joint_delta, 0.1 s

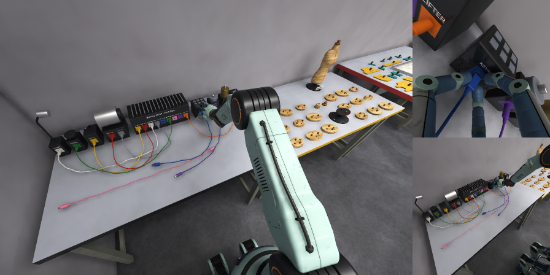R joints 10 53 79 -31 -25 93, 776 -88 56, 88 6 -47, 22 -93 30, 17, tips 0 -25 143, 12 6 147, -11 -1 142. Torso joints 255. Base. Camera 46 181 681, 62 -24 -75, -37 -93 0

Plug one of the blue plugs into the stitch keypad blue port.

R500503495502501500515t500484507i500500500m491505499
